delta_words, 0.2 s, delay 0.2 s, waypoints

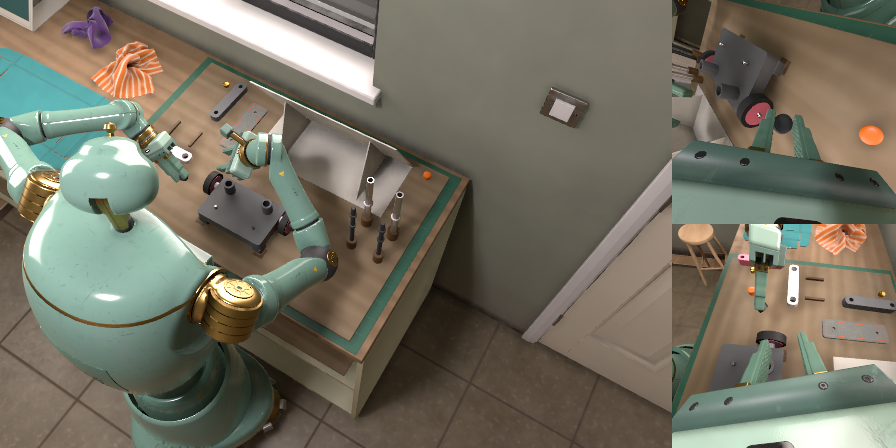R -282 1293 902, -63 70 34, 28 -21 94, 38. L -417 1374 909, 57 71 -41, -74 66 11, 25. Base. Camera 2248, 0 88 48, 100 0 0

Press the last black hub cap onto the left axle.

R up 1 tipaway 0 L right 14 away 4 tipaway 21 cw 25 tipright 15 close 25 B500500500
